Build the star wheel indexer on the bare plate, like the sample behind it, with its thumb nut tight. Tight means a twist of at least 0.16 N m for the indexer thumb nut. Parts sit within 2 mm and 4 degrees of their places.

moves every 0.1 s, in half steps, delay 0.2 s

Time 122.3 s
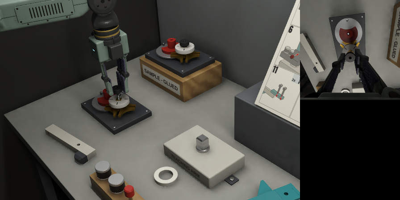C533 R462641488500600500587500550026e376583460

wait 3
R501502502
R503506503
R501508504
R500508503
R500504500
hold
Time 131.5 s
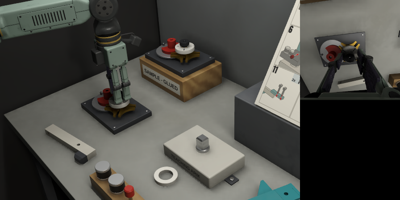C533 R462646488500600499560500420041e376588461

hold
hold
hold
R501500502500502500460
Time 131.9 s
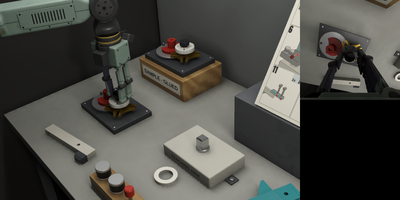C533 R462646488500600500580500440041e376586461

hold
hold
hold
hold
hold
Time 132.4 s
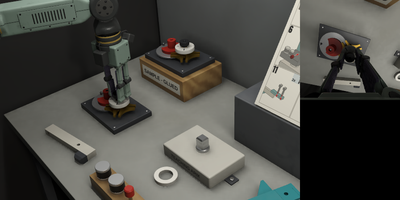C533 R462646488500600500580500440027e376586461

hold
hold
hold
hold
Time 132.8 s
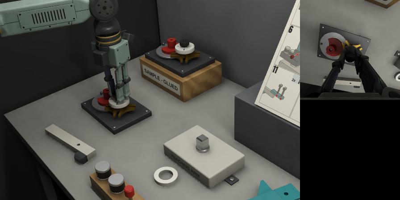C533 R462646488500600500580500440026e376586461

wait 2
R500500500500504500500
R500500500500514500500
R502500499499526498500
R500500500499532498500
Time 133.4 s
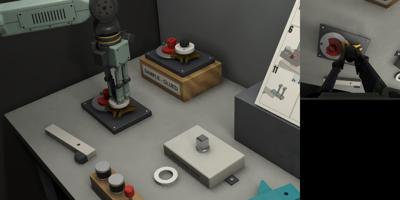C533 R462646488500600500579500439026e376586461

R500500500500534500500
R500500500500532500500
R500500500500532500500
R500500500500532500500
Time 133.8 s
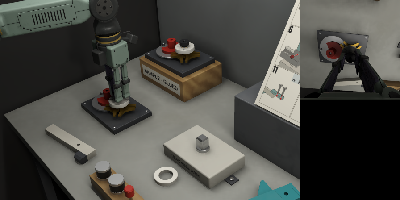C533 R462646488500600500565500424026e376587461

R500500500500532500500
R500500500500532500500
R500500500500532500500
R500500500500532500500
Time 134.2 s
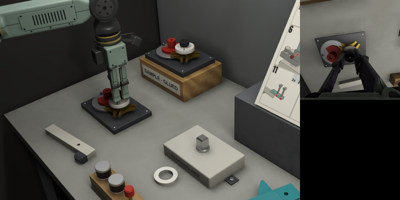C533 R462646488500600500546500411026e376588461

R500500500500532500500
R500500500500532500500
R500500500500532500500
R500500500500532500500
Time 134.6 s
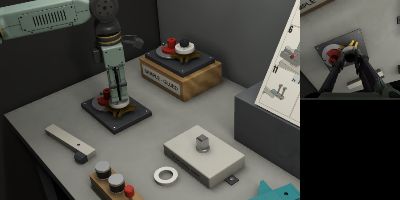C533 R462646488500600500524500403026e376590461

R500500500500532500500
R500500500500532500500
R500500500500528500500
R500500500500516500500
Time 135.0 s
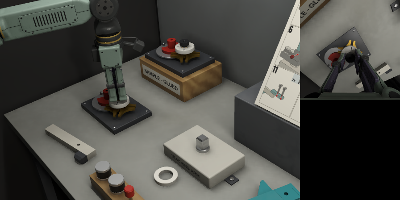C533 R462646488500600500501500400026e376591462

R500500500500506500500
hold
hold
R500500500500510500500
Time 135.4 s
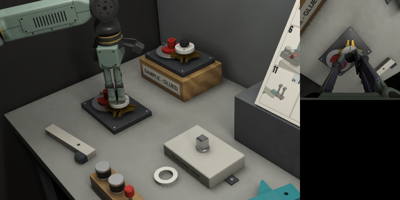C533 R462646488500600500488500401026e376591462

R500500500500540500500
R500500500500568500500
R500500500500582500500
R500500500500582500500
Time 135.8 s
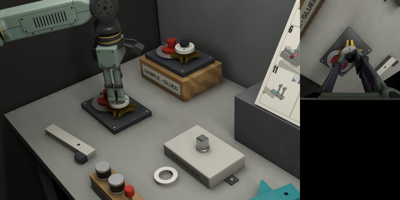C533 R462646488500600500477500403026e377592462

R500500500500584500500
R500500500500586500500
R500500500500584500500
R500500500500586500500
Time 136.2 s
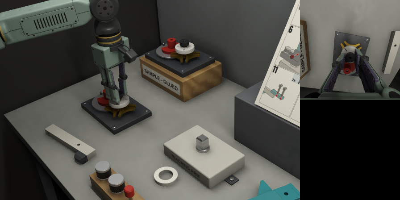C533 R462646488499600500426499433026e377594462

R500500500500584500500
R500500500500584500500
R498500501500584500500
R498500501500582500500
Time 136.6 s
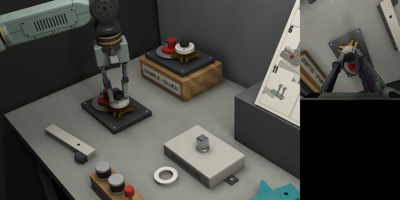C533 R462646488499600500401499487026e377596463

R498500501500582500500
R500500500500582500500
R500500500500574500500
R500500500500546500500
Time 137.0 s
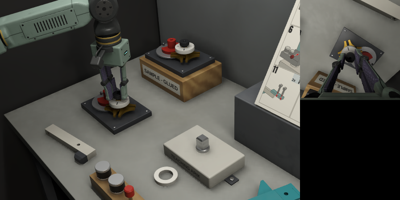C533 R462646488500600500411499546026e376598463

hold
hold
R500500500500500500515
hold
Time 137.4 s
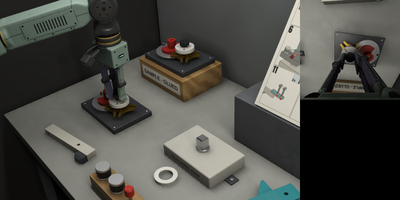C533 R462646488500600501432499573026e376599463

hold
hold
hold
hold
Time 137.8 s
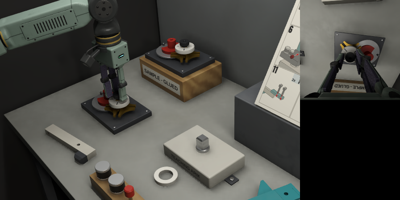C533 R462646488500600501432499573037e376599463

hold
R500500500500486500500
R500500500500440500500
R500500500500398500500
R500500503500378500500
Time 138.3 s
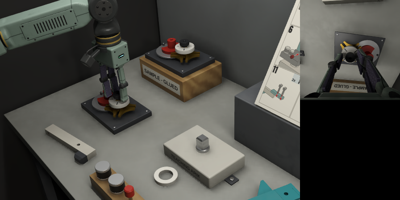C533 R462646488500600501429499571041e376599463

R500500503500376500500
R498500501500376500500
R500500500500378500500
R500500500500376500500
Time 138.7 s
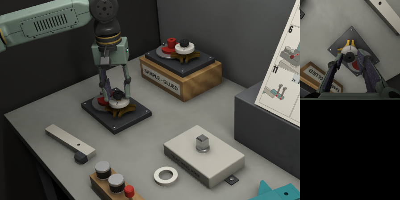C533 R462646488499600500400499498041e377596463

R500500500500374500500
R500498500500376500500
R502498499502376499500
R500500500500372500500
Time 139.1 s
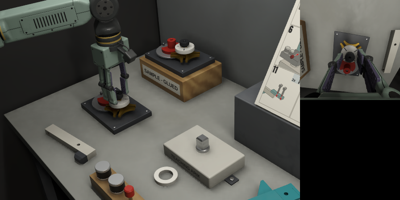C533 R462646488499600499439499421041e376592462

R500502500500374500500
R500500503500374500500
R500498500500392500500
R499500498500436500500
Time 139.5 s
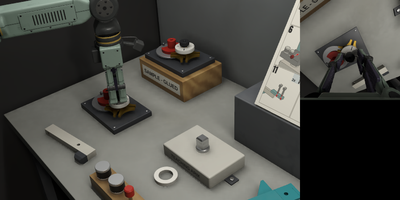C533 R462646488500600499524499403041e376587461

hold
hold
hold
R500498500500500500500
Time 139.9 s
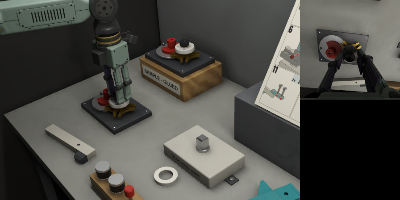C533 R462646488500600499568500427041e376584460

hold
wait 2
R500502500500500500460
hold
R500500500
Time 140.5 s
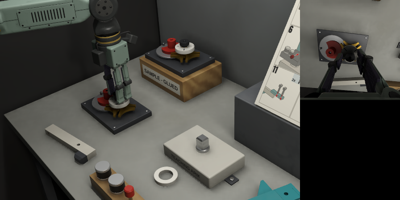C533 R462646488500600499568500427041e376584460

hold
hold
hold
hold
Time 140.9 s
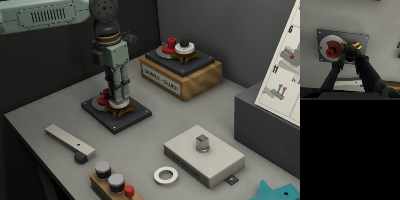C533 R462646488500600499568500427026e376584460

hold
hold
hold
hold
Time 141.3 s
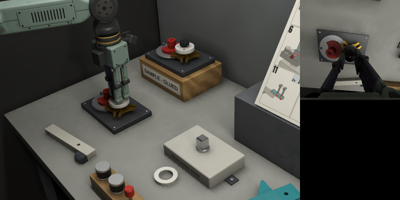C533 R462646488500600499568500427026e376584460

hold
R500500500500510500500
R500500500500540500500
R500500500500568500500
R502500499500582500500
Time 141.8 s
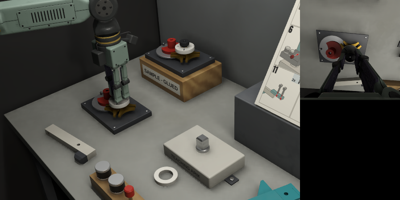C533 R462646488500600499564499423026e376584460

R501500502500584500500
R501500502500582500500
R501500502500584500500
R500500500500582500500
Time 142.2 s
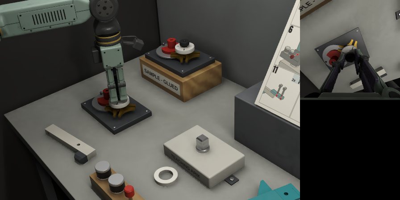C533 R462646488500600499512499401026e376587461

R500498500500584500500
R500498500500584500500
R500498500500584500500
R500498500500582500500
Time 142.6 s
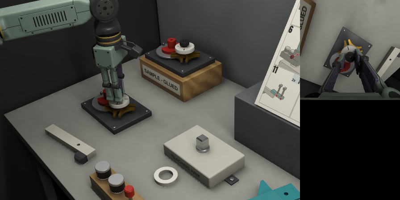C533 R462646488499600500454499411026e376590462

R500498500500582500500
R500498500500584500500
R500498500500584500500
R500498500500582500500
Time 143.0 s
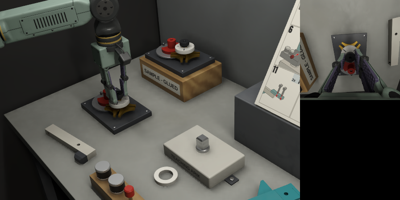C533 R462646488499600500412499453026e377593462

R500498500500582500500
R500498500500582500500
R500498500500584500500
R500498500500582500500
